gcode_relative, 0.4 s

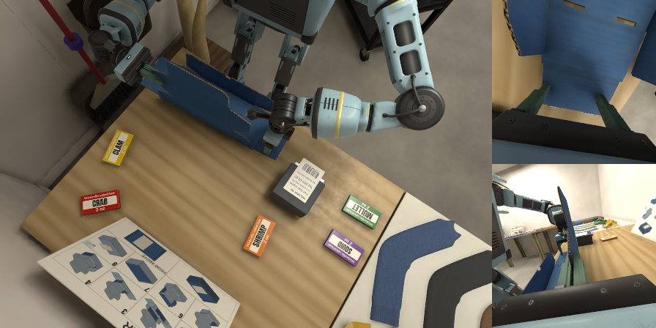R 413 -150 955, 3 100 0, 100 -3 0, 2. L 358 209 815, 0 0 -100, -100 2 0, 88. Base. Camera 742 265 1766, -27 -10 -96, -48 88 4

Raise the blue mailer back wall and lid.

T1 G91 G1 X-33.1 Y0.4 Z-5.6 A-0.8 B-12.9 C3.5 S0.0
